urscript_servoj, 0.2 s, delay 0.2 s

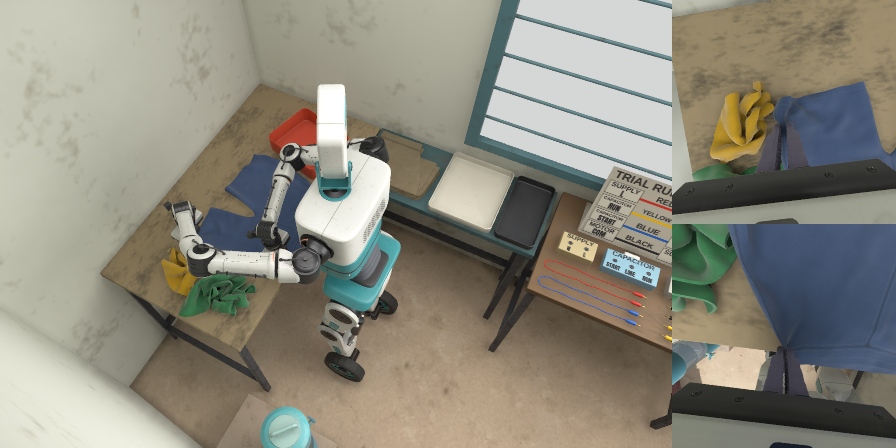R joints 73 -11 -101 91 80 -83 104, 254 121 839, -11 -3 -99, -1 -100 4, 4. L joints 96 28 -118 71 -83 60 41, 610 213 890, 18 0 -98, -1 -100 0, 10. Torso joints 404. Base. Camera -401 779 2596, 27 -44 -85, -89 -46 -4
servoj([1.2799, -0.1928, -1.7606, 1.5869, 1.3927, -1.4550, 1.8230]) # right
rq_move(247) # right
servoj([1.6804, 0.4919, -2.0600, 1.2321, -1.4472, 1.0552, 0.7171]) # left
rq_move(235) # left
set_torso([0.404])
set_base([0.000, 0.000, 0.0000])

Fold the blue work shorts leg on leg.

servoj([1.3394, -0.0584, -1.6679, 1.7331, 1.4966, -1.4873, 1.8068]) # right
rq_move(255) # right
servoj([1.7773, 0.4511, -2.0513, 1.3639, -1.5118, 1.0636, 0.9043]) # left
rq_move(244) # left
